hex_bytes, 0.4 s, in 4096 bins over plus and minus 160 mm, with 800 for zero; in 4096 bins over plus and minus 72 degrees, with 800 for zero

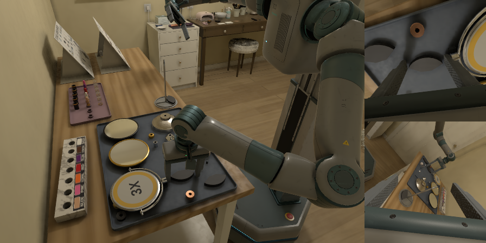R -11 307 1259, 20 33 -92, -57 -72 -39, 128. L 5 590 518, -5 98 20, -97 0 -24, 89. Base. Camera 614, 0 58 81, 100 0 0

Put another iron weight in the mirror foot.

8008008008008008000007F27FC7E68068028006DC800800800
